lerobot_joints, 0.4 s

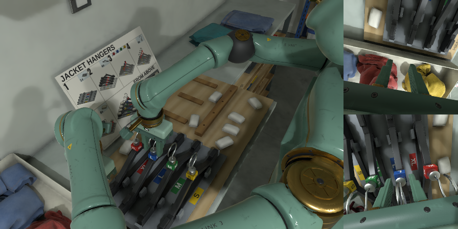R joints 106 -19 -105 54 135 -96 9, 480 150 142, 0 0 -100, 100 2 0, 34. L joints 101 60 -88 98 129 -114 -15, 506 348 181, 0 0 -100, -100 -1 0, 34. Torso joints 288. Base. Camera 132 580 807, 40 -60 -69, -84 -54 -1
{"right_j1.pos": 106.2, "right_j2.pos": -19.5, "right_j3.pos": -104.7, "right_j4.pos": 54.2, "right_j5.pos": 134.5, "right_j6.pos": -96.2, "right_j7.pos": 9.3, "right_grip.pos": 31, "left_j1.pos": 101.4, "left_j2.pos": 60.3, "left_j3.pos": -88.5, "left_j4.pos": 97.5, "left_j5.pos": 128.8, "left_j6.pos": -113.7, "left_j7.pos": -15.0, "left_grip.pos": 31, "t1.pos": 287.6, "forward.pos": 0.0, "left.pos": 0.0, "turn_left.pos": 0.0}

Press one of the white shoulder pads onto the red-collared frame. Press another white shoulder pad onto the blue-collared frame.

{"right_j1.pos": 112.0, "right_j2.pos": -9.8, "right_j3.pos": -107.3, "right_j4.pos": 67.8, "right_j5.pos": 136.9, "right_j6.pos": -92.4, "right_j7.pos": 21.9, "right_grip.pos": 66, "left_j1.pos": 98.6, "left_j2.pos": 51.4, "left_j3.pos": -87.4, "left_j4.pos": 87.8, "left_j5.pos": 126.1, "left_j6.pos": -112.1, "left_j7.pos": -20.6, "left_grip.pos": 37, "t1.pos": 288.7, "forward.pos": 0.2, "left.pos": 0.1, "turn_left.pos": 0.0}
